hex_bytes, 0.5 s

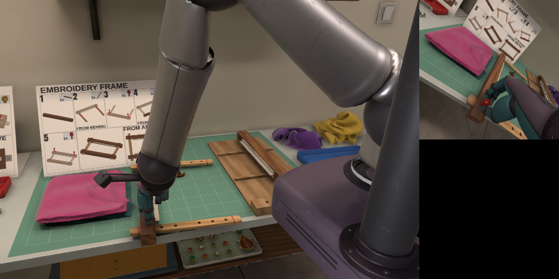R -140 480 627, -3 100 2, -27 -3 96, 8, tips 16 34 124, 25 59 126, 6 55 125, -10 43 56, -22 42 51. Base. Camera 538, 1 40 92, 100 -2 0

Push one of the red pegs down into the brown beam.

80880B843800800800FFF800800800800800800800800800800800800800800800800800800
